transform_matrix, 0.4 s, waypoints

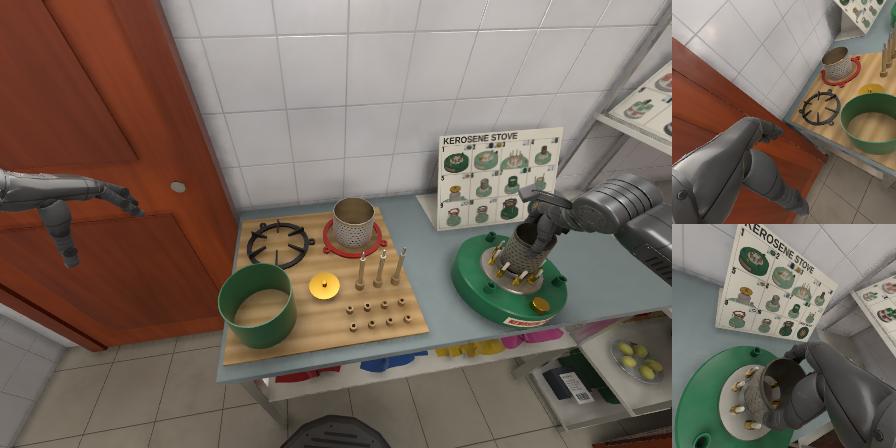R 503 -405 186, 0 -2 -100, 94 -35 1, 74, tips 16 1 124, 24 90 126, 6 91 125, -10 42 56, -22 42 51. L 331 418 313, 1 0 -100, -97 26 -1, 96, tips 15 12 123, 21 -106 124, 4 -106 125, -13 -107 122, -28 -104 102. Base. Head 5 45. Camera 70 10 632, 70 6 -71, 9 -100 0
right matrix: 0.354 0.935 0.004 0.503 0.935 -0.353 -0.018 -0.405 -0.016 0.010 -1.000 0.186; gripper: 0.074; thumb: 0.016 0.001 0.124; index: 0.024 0.090 0.126; middle: 0.006 0.091 0.125; ring: -0.010 0.042 0.056; little: -0.022 0.042 0.051
left matrix: -0.257 -0.966 0.007 0.331 -0.966 0.257 -0.001 0.418 -0.001 -0.007 -1.000 0.313; gripper: 0.096; thumb: 0.015 0.012 0.123; index: 0.021 -0.106 0.124; middle: 0.004 -0.106 0.125; ring: -0.013 -0.107 0.122; little: -0.028 -0.104 0.102
base: 0.000 0.000 0.000
head: 0.087 0.787

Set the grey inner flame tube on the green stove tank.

right matrix: 0.353 0.935 -0.004 0.502 0.935 -0.353 -0.020 -0.408 -0.020 0.004 -1.000 0.171; gripper: 0.059; thumb: 0.014 0.020 0.124; index: 0.023 0.082 0.126; middle: 0.006 0.084 0.126; ring: -0.011 0.042 0.056; little: -0.021 0.041 0.052
left matrix: -0.257 -0.966 0.006 0.331 -0.966 0.257 0.000 0.417 -0.001 -0.005 -1.000 0.313
